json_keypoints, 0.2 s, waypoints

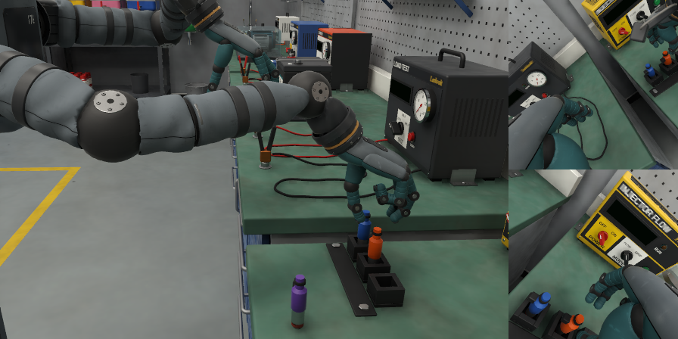R 665 -161 114, 8 0 -100, 100 0 8, 36, tips 15 21 124, 23 72 125, 7 72 125, -10 40 66, -22 39 59. L 466 70 249, 0 0 -100, -100 0 0, 96, tips 15 12 123, 21 -106 124, 4 -106 125, -13 -107 122, -28 -104 102. Camera 434 -775 426, 6 93 -36, 100 -6 1
{"right": {"points": [656.2, -161.1, 233.4, 637.6, -161.1, 111.6, 693.3, -160.9, 115.9], "thumb": [14.7, 21.4, 124.2], "index": [23.4, 72.3, 125.3], "middle": [6.5, 72.3, 125.1], "ring": [-10.0, 40.3, 65.8], "little": [-21.6, 39.4, 59.3]}, "left": {"points": [466.7, 69.5, 368.6, 408.5, 69.5, 248.7, 524.5, 69.7, 248.5], "thumb": [15.0, 12.0, 123.1], "index": [21.1, -105.6, 124.2], "middle": [4.0, -106.2, 125.3], "ring": [-12.6, -106.9, 121.5], "little": [-28.2, -104.4, 102.2]}}

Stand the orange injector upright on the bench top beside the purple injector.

{"right": {"points": [659.2, -158.5, 229.5, 641.6, -158.5, 107.5, 697.4, -158.4, 112.4], "thumb": [14.8, 21.5, 124.2], "index": [23.2, 72.6, 125.0], "middle": [6.6, 72.4, 125.0], "ring": [-10.0, 40.4, 65.9], "little": [-21.4, 39.4, 59.3]}, "left": {"points": [466.5, 69.4, 368.6, 408.4, 69.5, 248.7, 524.4, 69.6, 248.6]}}
